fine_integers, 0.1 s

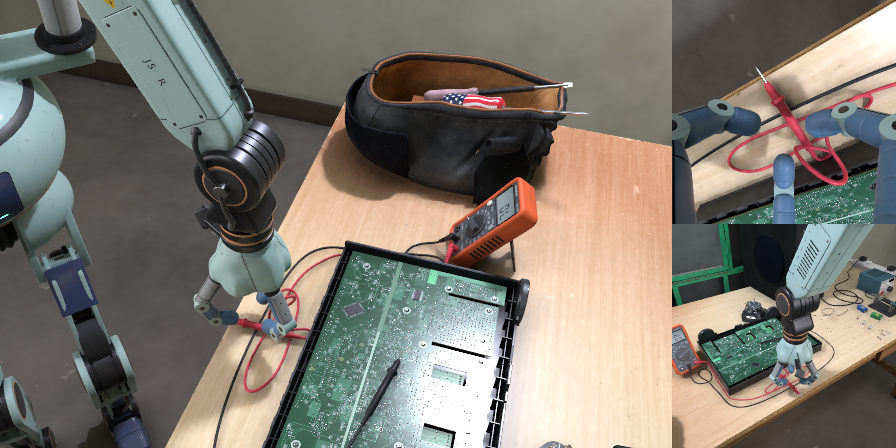R 398 296 31, 0 0 -100, 26 97 0, 38, tips 0 -28 133, 23 13 132, -23 13 132. Camera 906 121 720, -62 35 -70, 47 88 2
39751,29603,3144,4081,31129,1,3802,0,-2835,13285,2299,1347,13226,-2257,1298,13211

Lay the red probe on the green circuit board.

39815,29476,2944,4084,31129,-1,3766,0,-2676,13299,2295,1366,13221,-2265,1366,13202
